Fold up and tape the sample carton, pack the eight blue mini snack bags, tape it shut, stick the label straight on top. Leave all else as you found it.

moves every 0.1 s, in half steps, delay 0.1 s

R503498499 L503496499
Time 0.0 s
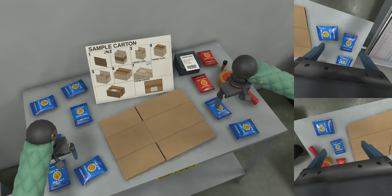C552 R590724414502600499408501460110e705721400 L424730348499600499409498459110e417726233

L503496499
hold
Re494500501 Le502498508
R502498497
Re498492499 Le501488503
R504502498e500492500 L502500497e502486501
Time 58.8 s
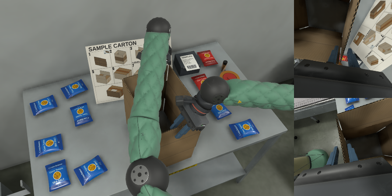C552 R528700366452585478460501592029e679675371 L518698436507600505459498591026e506669309

R509460501506500487492 L486466488498500506496
R509458501507500486500 L488464489497500508500
R510458500506500485495 L485464490497500508494
R513462495507500483500 L483466493497500505500
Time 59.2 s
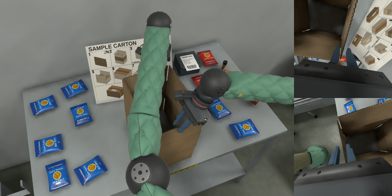C552 R530692367460590482460500592016e676667371 L515691434501600503459498591016e506664310

R518468491509500480492 L475472498498500503493
R521478483511500476500 L472482502
R526488476510500475494 L467490506499500502493
R524502475509500477500 L468506505
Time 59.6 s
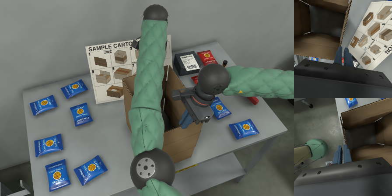C552 R535688364475596488460500592000e673657371 L509688436500600501459499591000e511659311

R520514482508500481500 L474514502
R510524490505500489500 L481526496
R502532497 L491532492502500501500
R500538500 L496538488
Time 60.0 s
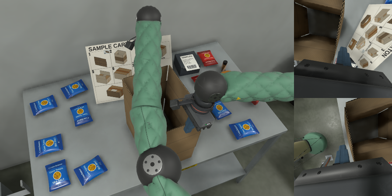C552 R537693362483598492460501592000e671656371 L505693437499600501459499591000e511661312

R500536500 L496536488
R498532499 L497530491
R499526497 L500524490
R499520497 L500518490
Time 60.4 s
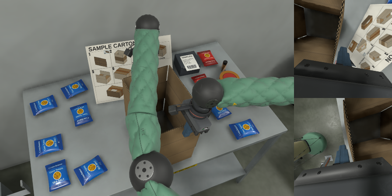C552 R537700363483598492460501592000e671660371 L504700436499600502459498591000e507666310

R500512500 L498510492
R498504503 L502502489
R497500508 L505500486
R495498511 L507498483
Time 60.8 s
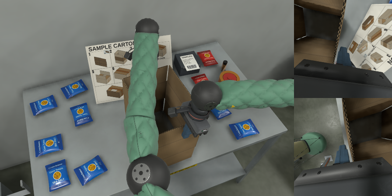C552 R537703364483598492460501592000e671661371 L504702435499600502459498591000e505668309

R492498516e488510499 L509498480e509502504
R490500522e481504499 L511500473
R489502524 L510502468
R488504525 L515504467
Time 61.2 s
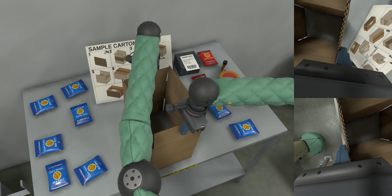C552 R535703368483598492460501592000e670661371 L506702431499600502459498591000e498670305

R486508527 L515508467
R486510527 L515510471
R488514525 L512514472
R490518522 L514518473
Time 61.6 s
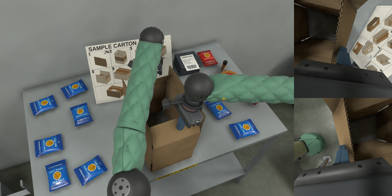C552 R532705374483598492460501592000e667662371 L508704425499600502459497591000e492675301

R491522520 L512524475
R492528519 L512528479
R493532517 L510530482
R495534511 L507534486
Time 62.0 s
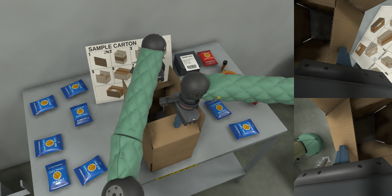C552 R530710378483598492460501592000e666664371 L510709421499600502459498591000e489679299

R497536508 L503536488
R497536505 L502536489
R498536503 L503534492
R500534500 L502534494
